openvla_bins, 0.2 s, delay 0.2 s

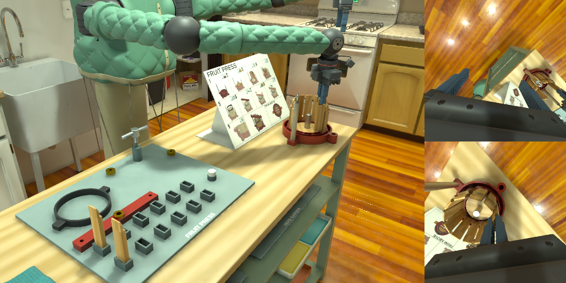R 397 -150 1299, -1 89 45, 34 43 -84, 5. L 554 -495 1544, 0 89 45, -16 45 -88, 110. Base. Camera 615, 0 -89 -45

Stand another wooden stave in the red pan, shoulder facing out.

128 128 128 128 128 128 0 128 128 128 128 128 128 255 128 128 128
